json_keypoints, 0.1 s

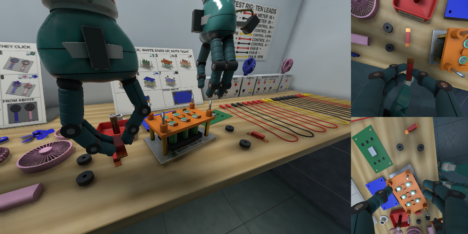R 462 -114 152, 1 0 -100, -100 -6 -1, 63, tips 0 -44 145, 12 36 147, -12 36 147. L 352 64 95, 1 0 -100, 46 -89 0, 8, tips 0 13 145, 12 -12 146, -12 -13 146. Head -6 25. Camera 195 -9 201, 90 -9 -42, -10 -99 0
{"right": {"points": [460.9, -114.1, 271.9, 503.3, -110.8, 152.3, 420.4, -116.2, 151.6], "thumb": [0.0, -44.3, 145.5], "index": [11.5, 36.1, 146.8], "middle": [-11.5, 35.7, 146.8]}, "left": {"points": [351.7, 63.8, 214.7, 359.0, 51.2, 94.7, 345.9, 76.3, 94.6], "thumb": [0.0, 13.0, 144.9], "index": [11.5, -12.0, 146.3], "middle": [-11.5, -13.0, 146.1]}, "head": [-0.104, 0.436]}

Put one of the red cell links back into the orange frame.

{"right": {"points": [459.6, -173.1, 265.9, 490.8, -183.9, 145.9, 428.5, -161.4, 146.0], "thumb": [0.0, -36.3, 145.5], "index": [11.5, 24.1, 146.8], "middle": [-11.5, 23.7, 146.8]}, "left": {"points": [374.7, 39.1, 256.7, 379.7, 30.5, 136.7, 370.4, 48.2, 136.7], "thumb": [0.0, 2.5, 140.0], "index": [11.5, -2.0, 143.3], "middle": [-11.5, -3.9, 143.1]}}
